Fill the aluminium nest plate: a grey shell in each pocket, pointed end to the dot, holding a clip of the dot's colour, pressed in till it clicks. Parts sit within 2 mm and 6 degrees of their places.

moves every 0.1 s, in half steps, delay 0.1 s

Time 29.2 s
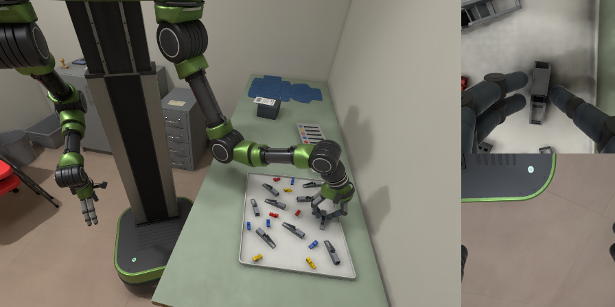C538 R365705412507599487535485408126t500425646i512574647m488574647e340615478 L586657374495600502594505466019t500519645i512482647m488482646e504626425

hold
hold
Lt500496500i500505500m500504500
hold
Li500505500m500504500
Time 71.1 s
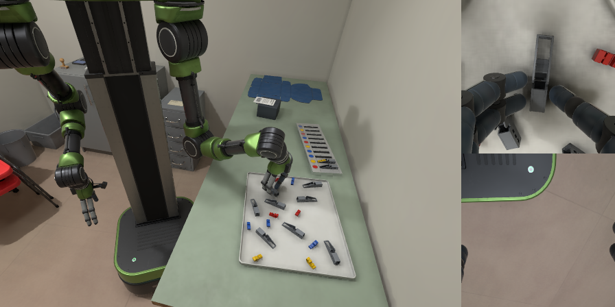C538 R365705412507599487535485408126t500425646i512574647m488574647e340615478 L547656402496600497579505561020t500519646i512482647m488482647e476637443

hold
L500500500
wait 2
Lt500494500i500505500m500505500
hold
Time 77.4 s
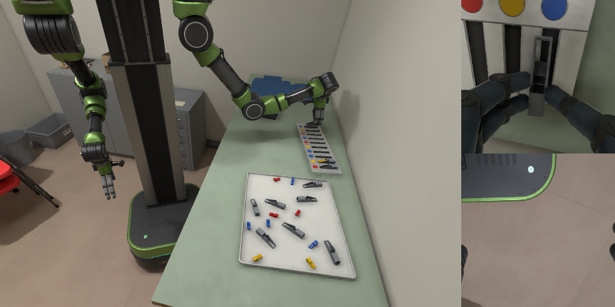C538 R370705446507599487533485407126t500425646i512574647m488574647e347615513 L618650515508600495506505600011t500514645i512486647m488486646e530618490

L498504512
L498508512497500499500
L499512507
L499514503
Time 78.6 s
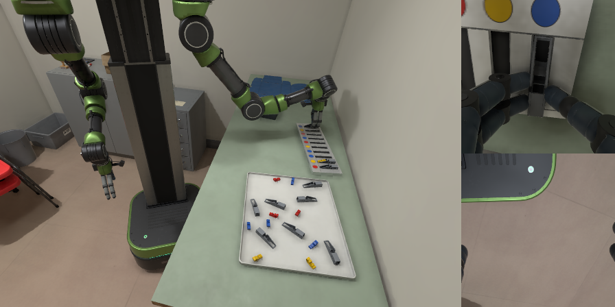C538 R370705446507599487533485407126t500425646i512574647m488574647e347615513 L617655517505600494505506600010t500514645i512486647m488486647e530618491

hold
hold
hold
Lt500496499i500504499m500504499
Lt500499500i500501500m500501500
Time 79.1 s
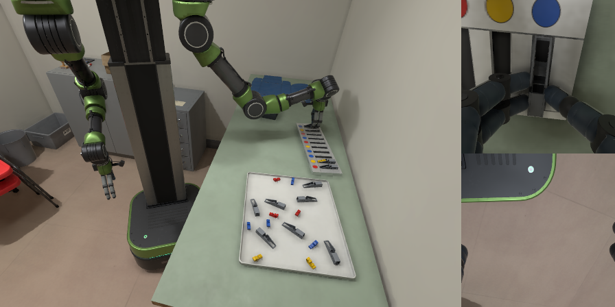C538 R370705446507599487533485407126t500425646i512574647m488574647e347615513 L617655517503600494505506600010t500514645i512486647m488486647e531617491

Lt500502500i500498500m500498500
Lt500503500i500497500m500497500
Lt500504500i500497500m500497500
hold
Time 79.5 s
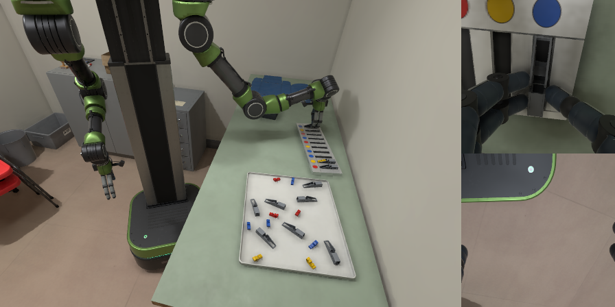C538 R370705446507599487533485407126t500425646i512574647m488574647e347615513 L617655517503600494505506600014t500515645i512484647m488484647e531617490

hold
Lt500503501
L500490500t500503500
L500472500t500504500
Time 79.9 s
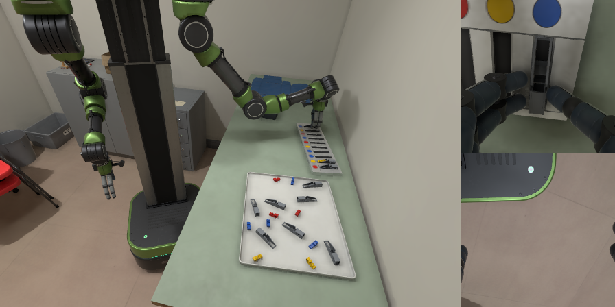C538 R370705446507599487533485407126t500425646i512574647m488574647e347615513 L617655517503600494505506600017t500516645i512482647m488482647e531617490

L490448481499494498500t500503500
L470430445502486495500t500501500
L451430406506480482500t500499500
L434442376510480463500
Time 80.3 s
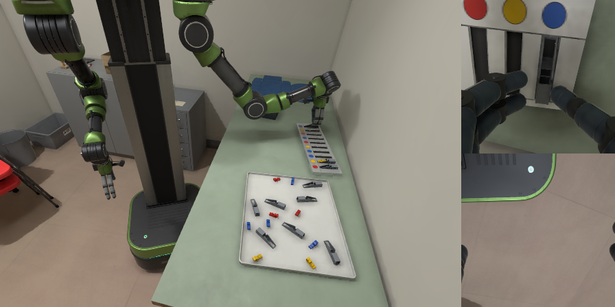C538 R370705446507599486533485407126t500425646i512574647m488574647e347615513 L616648514504600494502506600021t500520645i512482647m488482647e531617489

L425458360510482446500
L419468354507484439500
L419476354494482435500
L419482356480480437500
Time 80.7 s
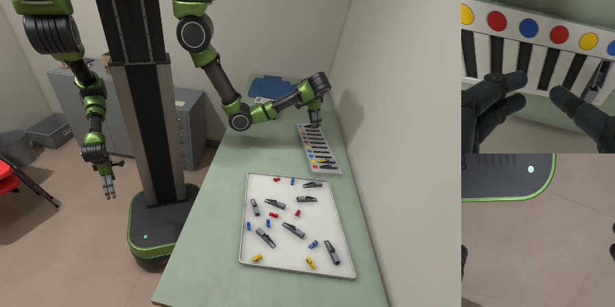C538 R370705446507599487533485407126t500425646i512574647m488574647e347615513 L605640492530595501492501600020t500519645i512482647m488482647e515628479

L424488363461478438500
L428492372443474444500
L434496385426470453500
L441498397412466466500
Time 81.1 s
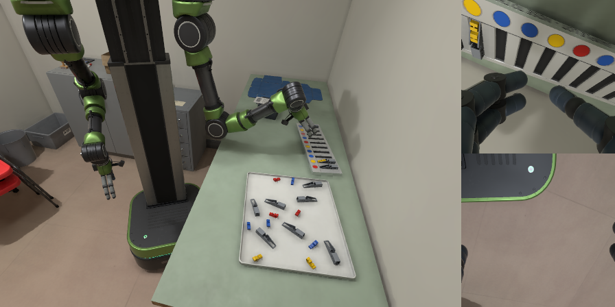C538 R370705446507599487533485407126t500425646i512574647m488574647e347615513 L594637468563578493483523596020t500519645i512482647m488482647e492636476

L448500409404460480500
L457500418400458495500
L461502428399454508500
L465502432400454521500
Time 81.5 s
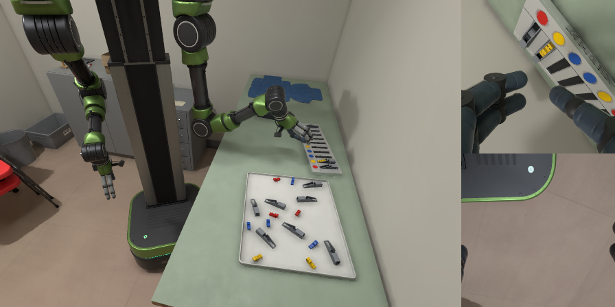C538 R370705446507599487533485407126t500425646i512574647m488574647e347615513 L585636451578557473472570566020t500519645i512482647m488482647e478638480

L466502434403454532500
L466500436404454541500
L467502432411456551500
L465502428415456560500
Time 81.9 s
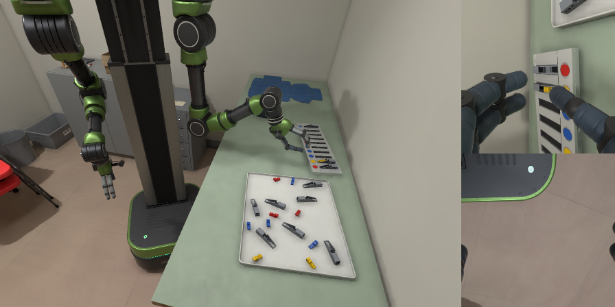C538 R370705446507599487533485407126t500425646i512574647m488574647e347615513 L579636440579550465450586509020t500519645i512482647m488482647e474638482

L462502421425460569500
L457502409435462577500
L451504395452466581500
L445508380471470584500
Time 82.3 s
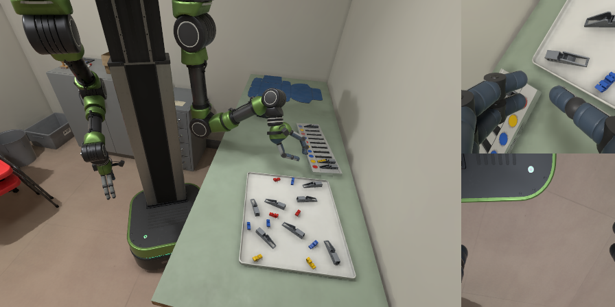C538 R370705446507599487533485407126t500425646i512574647m488574647e347615513 L573637427568560459427556460020t500519645i512482647m488482647e478638480

L439512365489476581500
L435516356507482573500
L432522351521484560500
L429526348534486551500
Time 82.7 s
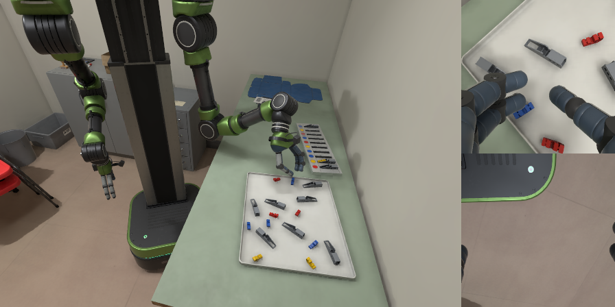C538 R370705446507599487533485407126t500425646i512574647m488574647e347615513 L563639406542582461419514443020t500519645i512482647m488482647e489636473

L432534355541486539500
L438542370544490531500
L451544399539496520500
L466542434527502512500
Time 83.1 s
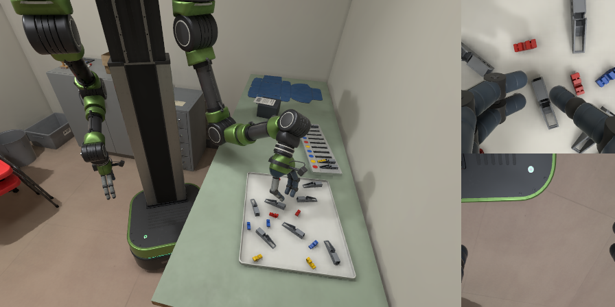C538 R370705446507599487533485407126t500425646i512574647m488574647e347615513 L552646382521596483421507438020t500519645i512482647m488482647e500630456

L481530467516506506500
L493516488
L497506497
hold
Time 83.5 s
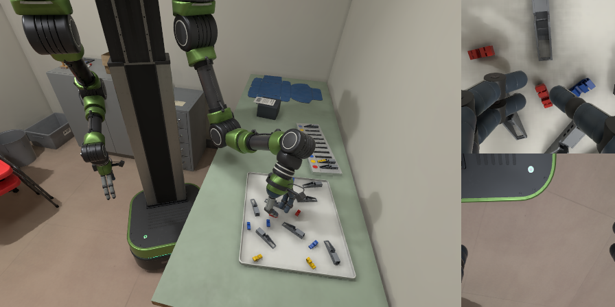C538 R370705446507599487533485407126t500425646i512574647m488574647e347615513 L548652373515599496420510441020t500519645i512482647m488482647e502626447

hold
hold
L499504503t500497500i500503499m500503499
L500512504t500498500i500504499
L500520504i500503500
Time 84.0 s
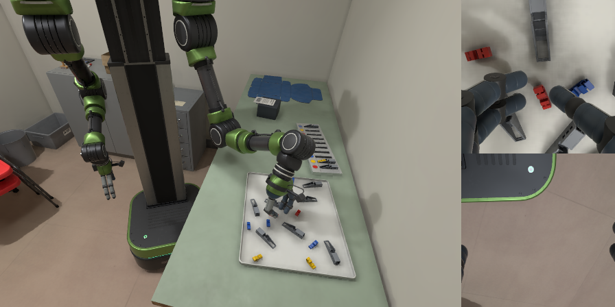C538 R370705446507599487533485407126t500425646i512574647m488574647e347615513 L548652373515599496420510441019t500518645i512482647m488482647e502626447

L499524503t500499500i500502500m500502500
L498524501t500496499i500504499m500504499
L498520501t500499500i500501499m500501500
L499514503i500499500m500499500
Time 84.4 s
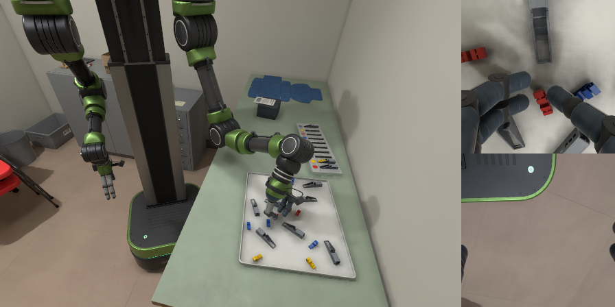C538 R370705446507599487533485407126t500425646i512574647m488574647e347615513 L548656373515599496420510441013t500516645i512486647m488486646e501627448

L499506503
Lt500501501
hold
Lt500502501
hold
Lt500496500i500505500m500504500
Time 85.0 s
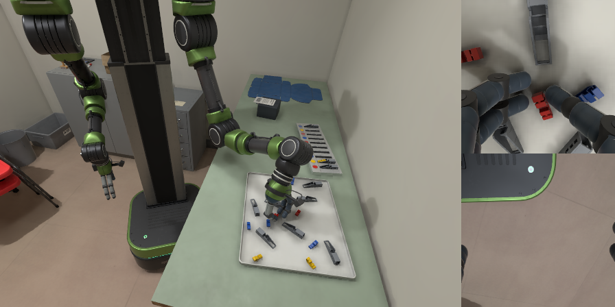C538 R370705446507599487533485407126t500425646i512574647m488574647e347615513 L548658373515599496420510441013t500515645i512485646m488485646e501627449

hold
Lm500504500
Lt500496500i500505500m500504500
Lt500496500i500505500m500504500
Lt500501500i500505500m500499500
